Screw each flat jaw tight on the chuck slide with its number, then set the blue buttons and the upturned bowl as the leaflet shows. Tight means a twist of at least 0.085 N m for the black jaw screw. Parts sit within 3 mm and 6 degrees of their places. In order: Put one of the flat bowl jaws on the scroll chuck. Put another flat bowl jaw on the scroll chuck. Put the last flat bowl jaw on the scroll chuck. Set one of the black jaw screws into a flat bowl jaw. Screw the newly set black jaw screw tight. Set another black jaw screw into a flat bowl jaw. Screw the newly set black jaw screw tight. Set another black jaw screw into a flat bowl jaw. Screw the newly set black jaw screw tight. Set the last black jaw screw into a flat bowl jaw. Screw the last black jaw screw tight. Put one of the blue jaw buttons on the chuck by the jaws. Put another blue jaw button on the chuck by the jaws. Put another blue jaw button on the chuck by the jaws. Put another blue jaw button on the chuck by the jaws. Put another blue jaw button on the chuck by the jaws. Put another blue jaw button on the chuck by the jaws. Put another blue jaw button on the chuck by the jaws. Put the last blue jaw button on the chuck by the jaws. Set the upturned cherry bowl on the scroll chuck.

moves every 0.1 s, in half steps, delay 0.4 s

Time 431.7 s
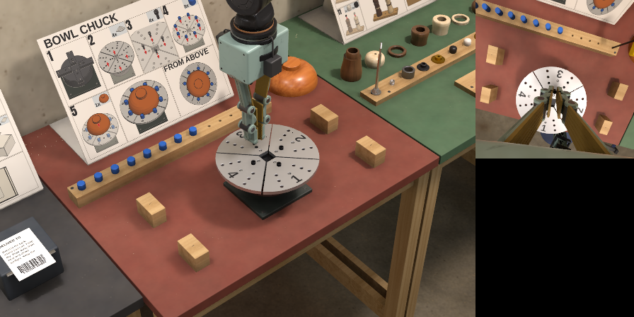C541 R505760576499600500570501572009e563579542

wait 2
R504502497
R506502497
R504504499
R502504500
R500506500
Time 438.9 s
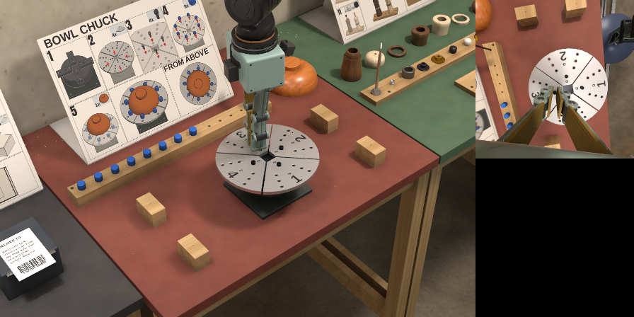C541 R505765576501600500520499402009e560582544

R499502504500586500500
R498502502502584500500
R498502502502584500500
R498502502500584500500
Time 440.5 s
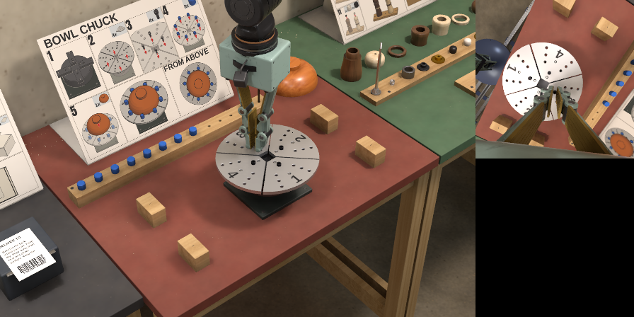C541 R506765576501600499422501563009e560582544

R498500502498584500500
R498500502500584500500
R498500502502574500500
R498500502502544502500
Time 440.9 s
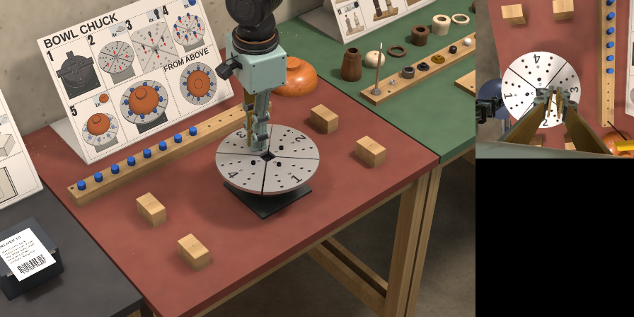C541 R506765576500600500473500596009e561582544

R498500502500516502500
hold
hold
R500500500
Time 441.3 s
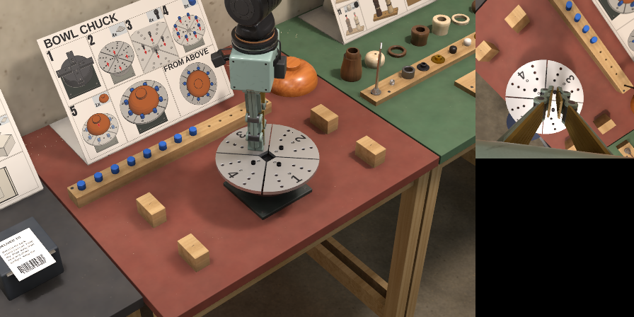C541 R506765576500600500528500596009e560582544

hold
hold
hold
R500500500498500500514
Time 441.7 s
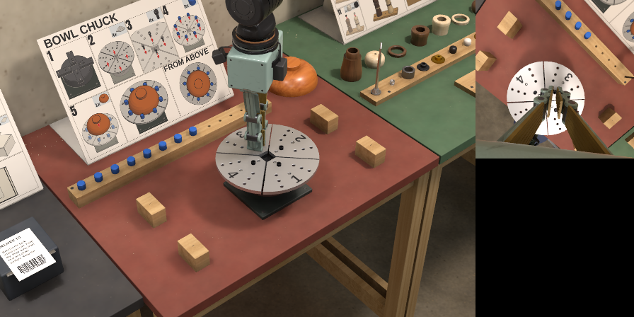C541 R506765576499600499530501595009e561582544

R500500502500500500507
R498500502
hold
hold
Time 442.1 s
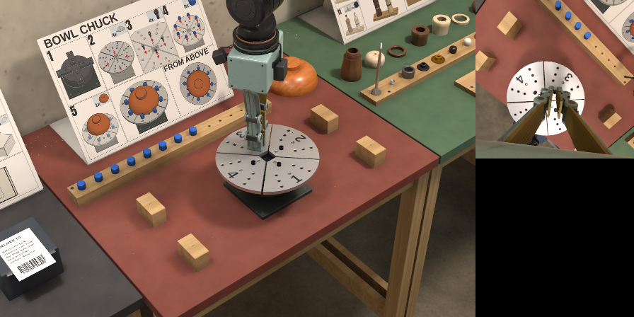C541 R506765576499600500530501595009e561582544

hold
R500502500500494500500
R500502500500466500500
R500500500500434500500
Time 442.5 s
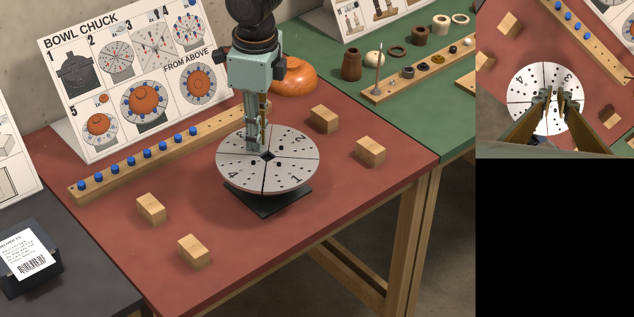C541 R506765576499600500530501595016e561582544

R500500500500418500500
R500500500500416500500
R502500500500418500500
R502498500500418500500
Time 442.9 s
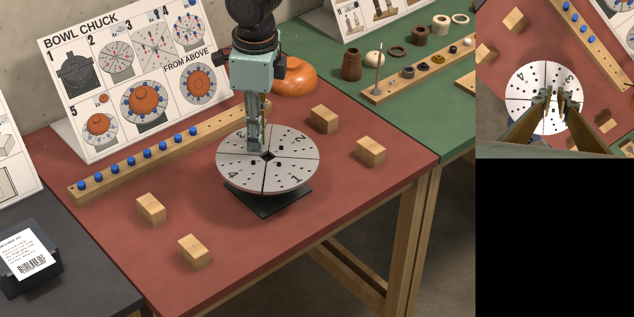C541 R506765576499600500507501600016e560582544

R500498500500416500500
R498500500500416500500
R498502500500416500500
R500500502500418500500
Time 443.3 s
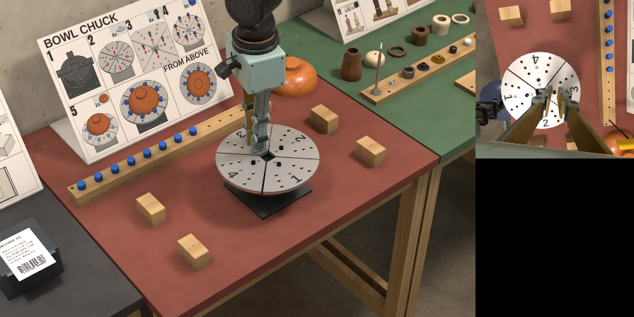C541 R506765576500600499448500585016e561582544

R500500500500418500500
R500500500500418500500
R500500500500416500500
R502500500500416500500
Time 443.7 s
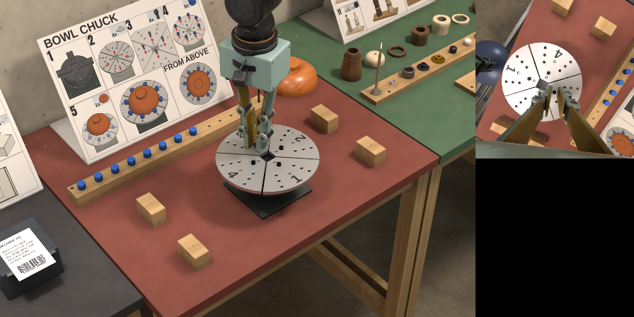C541 R506765577500600499408500539016e560582544

R500500500500418502500
R500502500500418502500
R500500502500418500500
R500500500500416500500
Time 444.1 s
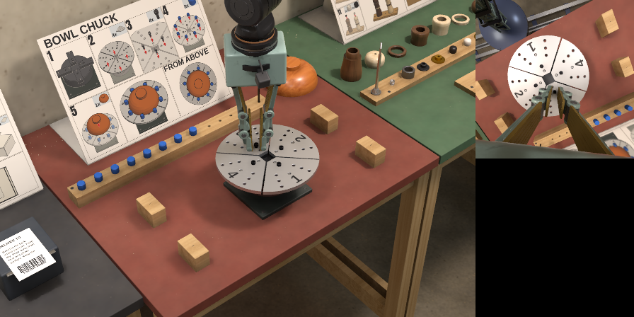C541 R506765577500600499402500479016e560582544

R500500500500416500500
R502500500502416500500
R500500500502418500500
R500500498500418500500
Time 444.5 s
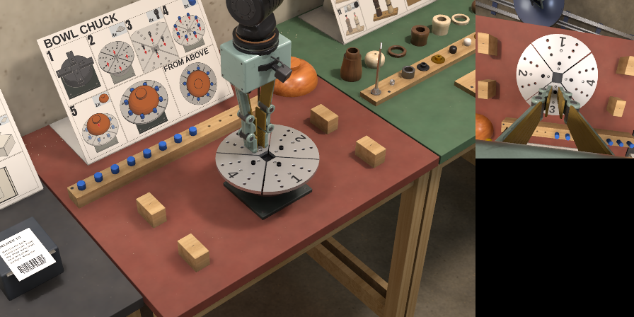C541 R505765577500600499432500427016e561582544

R500500500500418500500
R500500500500416500500
R500498500500416500500
R500500500500418500500
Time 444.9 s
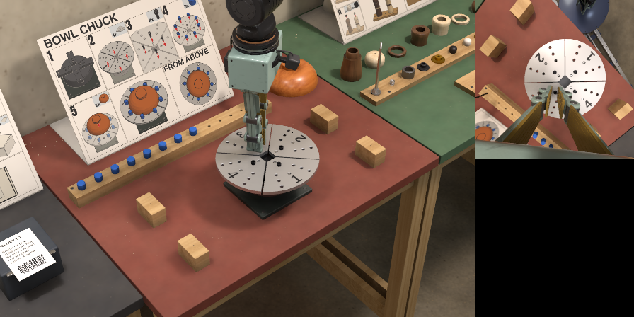C541 R505765576500600500487500401016e561582544

R500500500500418500500
R500502500500418500500
R498500500500416500500
R500500500500416500500
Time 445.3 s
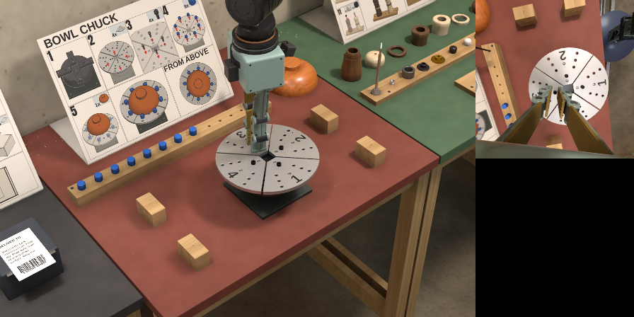C541 R505765576500600500546500411016e561582544

R500500500500418502500
R500502500500418502500
R500500500500416500500
R500500500500416500500
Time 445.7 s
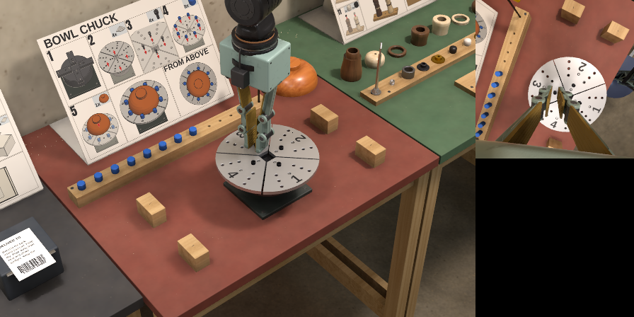C541 R505765576500600500589500454016e560582544

R500500500500418500500
R500500500500418500500
R500500500500418500500
R500500500500428500492
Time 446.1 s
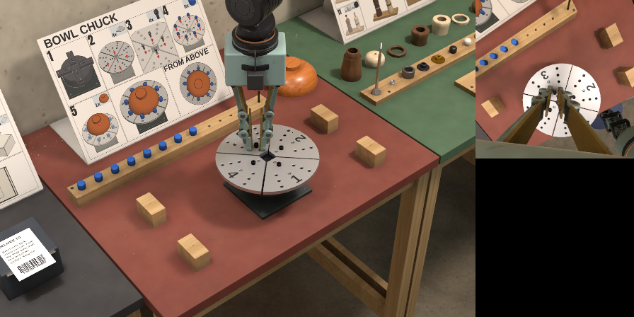C541 R505765576499600500599501514016e560582544

R500498500500460502500
R498500500500500502500
R500500500500542500500
R500500498500570498500
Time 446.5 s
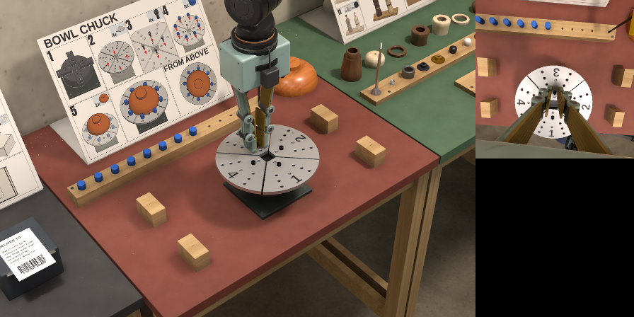C541 R506765576500600500575501566016e560582544

R500500498500582500500
R502500498500586500500
R500500498500586500500
R500500498498584500500
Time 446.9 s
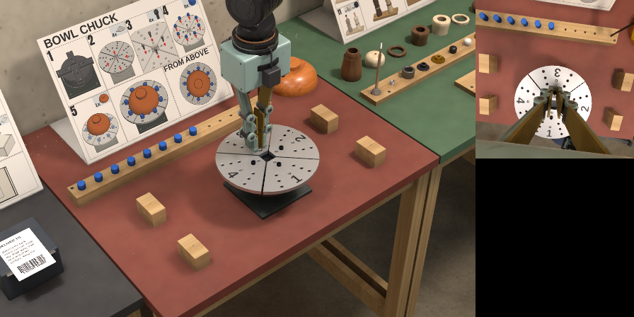C541 R506765576499600500587501549009e560582544

R500500498498582500500
R500500498498584500500
R500500498500584500500
R500500498500584500500
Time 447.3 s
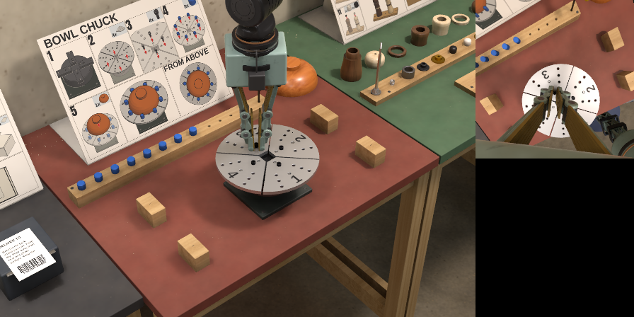C541 R505765576499600501599501489009e561582544

R500500498498584500500
R500500498498584500500
R498500500498584500500
R498500500498582498500
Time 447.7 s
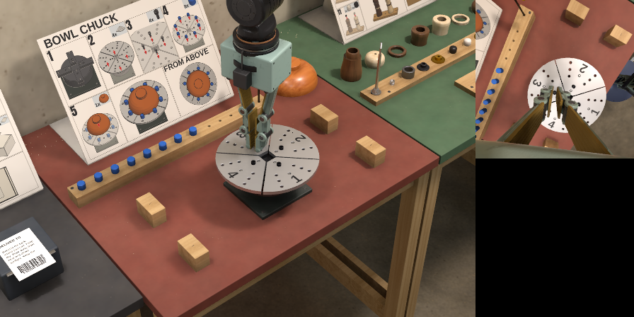C541 R505765576500600501575501434009e561581543

R498500500498584500500
R498500500500584500500
R498500500500582500500
R498500500500582500500
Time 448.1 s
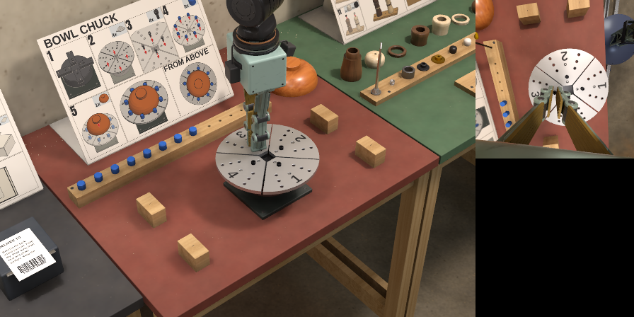C541 R505765576500600500523500403009e560582544

R498500500500584502500
R498500500500584502500
R498500502500582500500
R498500502500582500500
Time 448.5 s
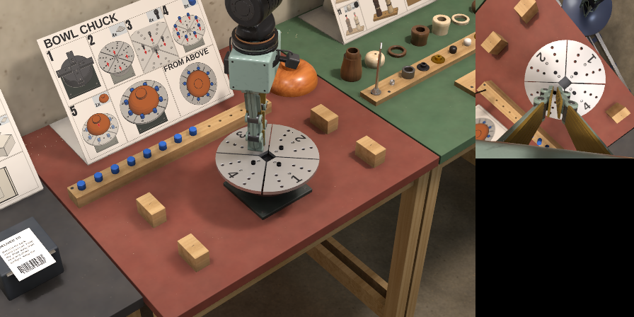C541 R505765576501600500463500407009e560582544

R498498502500582500500
R498498502498584500500
R498498502498584500500
R500498502500584502500
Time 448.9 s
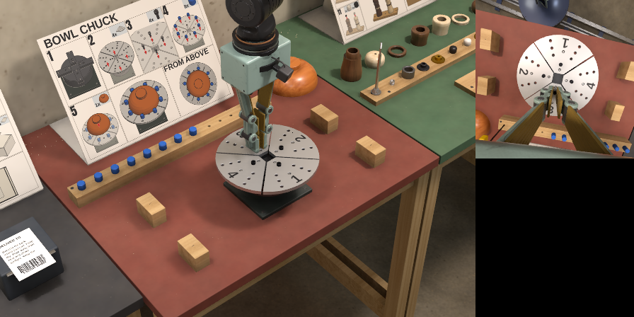C541 R506765576501600500416500445009e560582543

R500498502502582502500
R500498502502582500500
R500498502500582498500
R500498502500584500500
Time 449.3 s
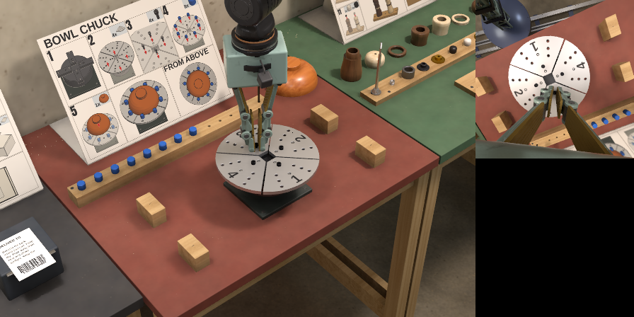C541 R506765576500600499400500504009e560582544

R500498502500584500500
R500498502500584500500
R500498502500582500500
R500498502500582502500
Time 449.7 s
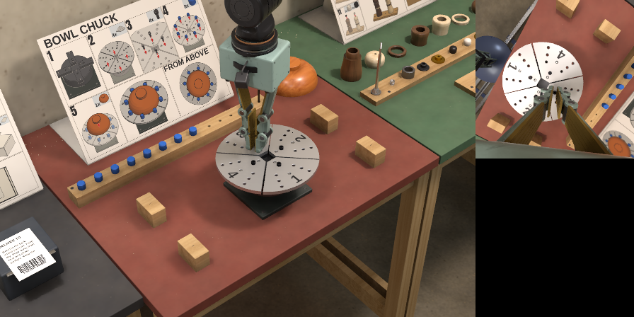C541 R506765576500600499420500561009e560582544

R500498502500584500500
R500496502500584500500
R500496502500582500500
R500496502500566500500
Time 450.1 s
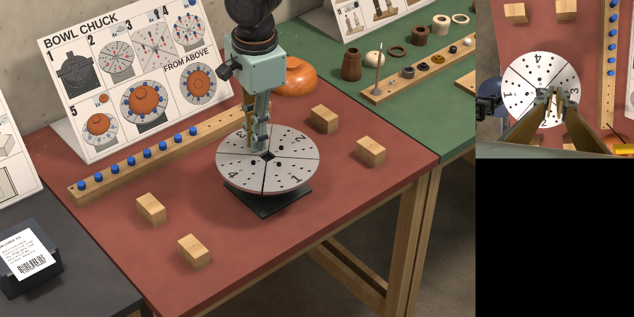C541 R506765576499600499470500595009e560582544

R500496502500534500500
hold
hold
R500496502500500500507
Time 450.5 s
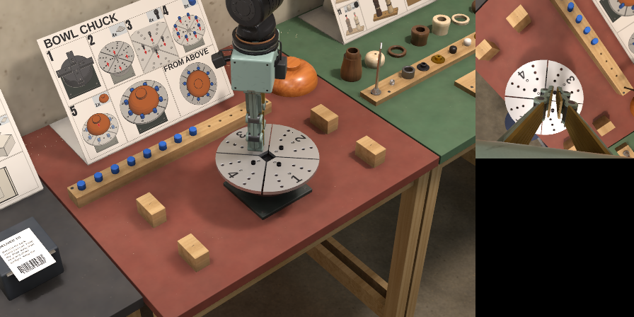C541 R506765576499600499526501596009e560582544

hold
hold
R498498500502498500500
R500500498502494500500
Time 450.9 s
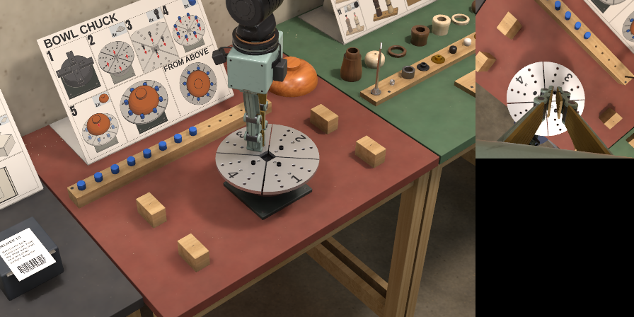C541 R506765576499600499531501595009e561582544

R500502498500468500500
R502500500500436500500
R500500502500420500500
R500500500500416500500
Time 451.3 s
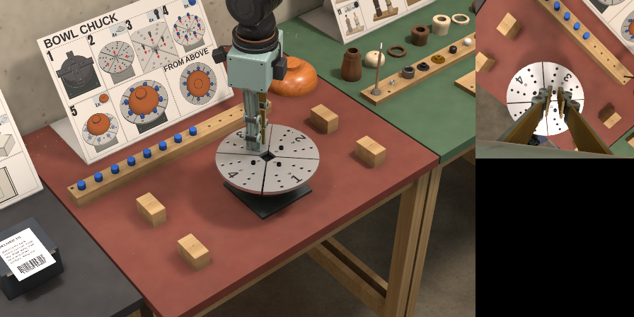C541 R506765576499600500530500595016e561582544

R500500500500416500500
R500500500500416500500
R500500500500418500500
R500500500500418500500
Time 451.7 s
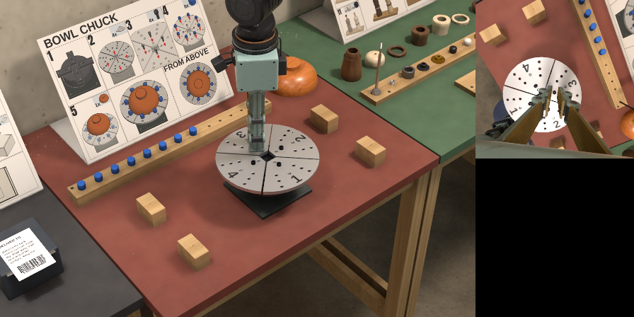C541 R506765576499600499478500598016e561582544

R500500500500416500500
R500500500500416500500
R500500500500418500500
R500500500500418500500
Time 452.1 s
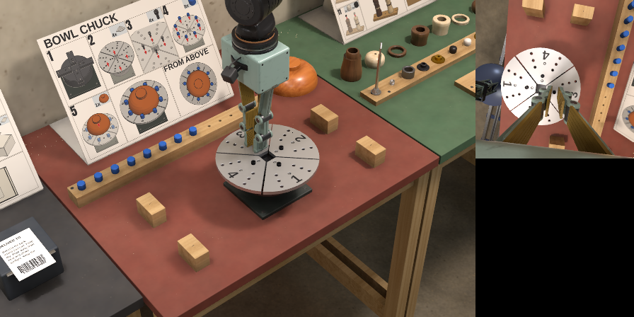C541 R506765576500600499426500567016e560582544

R500500500500418502500
R500500500500416502500
R502500500500416500500
R500500500502416500500
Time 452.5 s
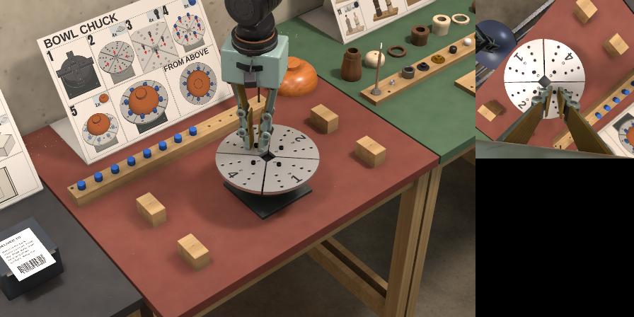C541 R506765577500600499401500512016e560582544

R500500500500418500500
R500500500500418500500
R500500500500418500500
R500500498500416500500
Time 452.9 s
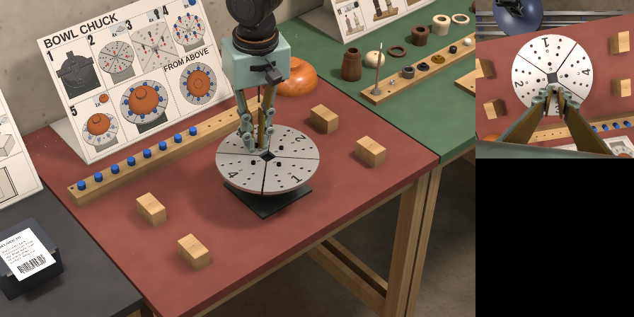C541 R505765577500600500412500452016e561582544

R500500500500416500500
R500500502500418500500
R500500500500418500500
R500500500502416502500
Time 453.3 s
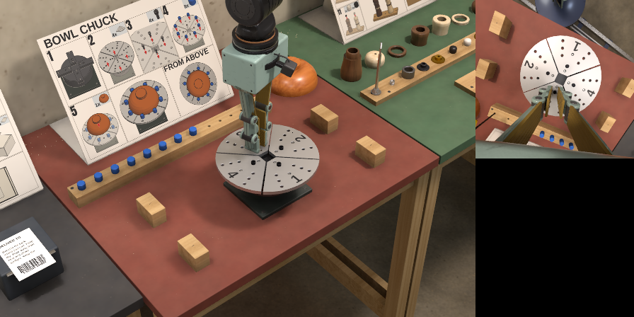C541 R505765576500600500456500410016e561582544

R500502500502416502500
R502500500500418500500
R500500500500418500500
R500500500500416500500
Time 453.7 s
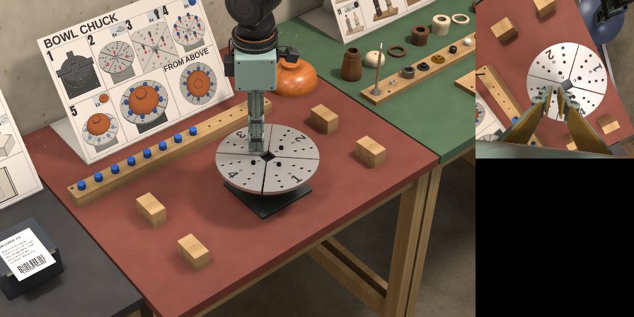C541 R505765576500600500516500401016e561582544

R500500500500416500500
R500500500500418500500
R500500500500418500500
R500500498500418500500
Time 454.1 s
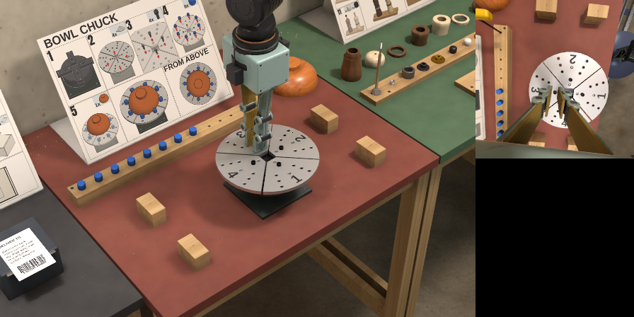C541 R505765576500600500570500428016e561582544

R498500500500416500500
R500500500500416500500
R500500500500418502500
R500500500500418502500
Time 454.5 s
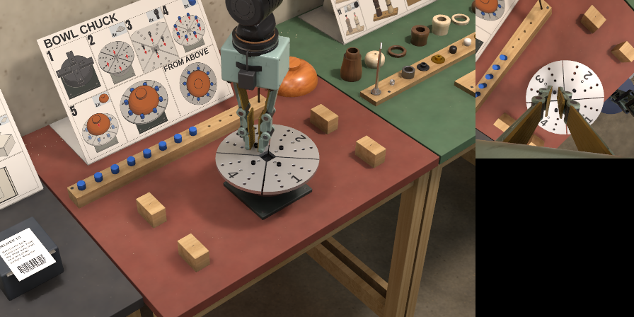C541 R505765576500600500598500482016e560582544

R500500500502418500500
R500500500502426500492
R500500500500456500500
R500500502500494500500
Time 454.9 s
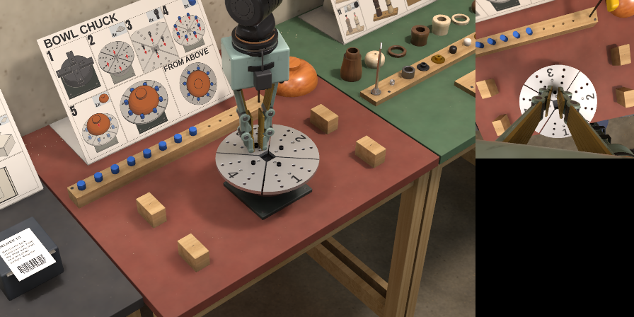C541 R506765575499600500591501542016e561582544

R498500500500538500500
R498500500500570500500
R498500500498584500500
R498500500500586500500
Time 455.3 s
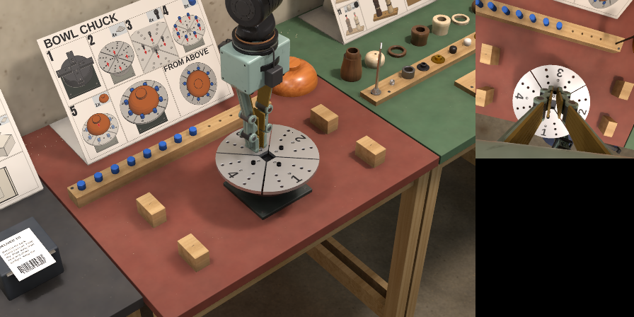C541 R506765576499600500572501569009e560582544

R500498500500586500500
R500498500500586500500
R500498500500586500500
R500498498500584500500
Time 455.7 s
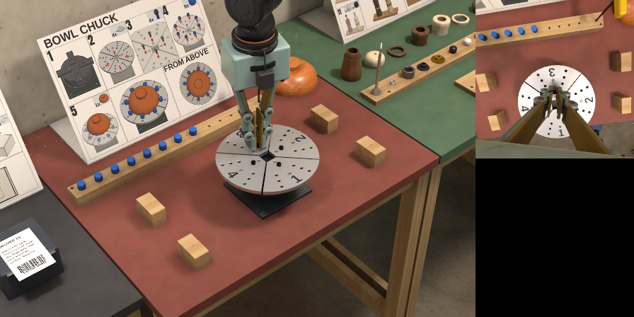C541 R506765576500600500598500522009e560582544

R500498500500584500500
R500498500500584500500
R500498500500582500500
R500498500500582500500
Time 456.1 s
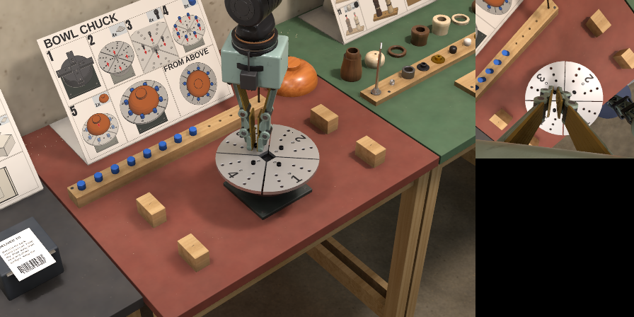C541 R505765576500600500592500461009e560582544

R500498500500582500500
R500498500500582500500
R498498500498584500500
R498498500498584500500
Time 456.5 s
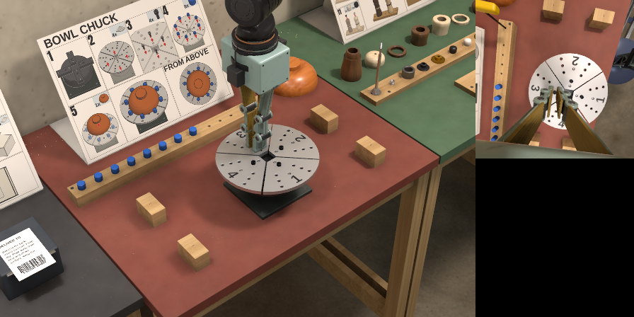C541 R505765576500600501552500415009e560582544

R498498500500582500500
R500498500502582500500
R500498500500582502500
R500498500500584502500
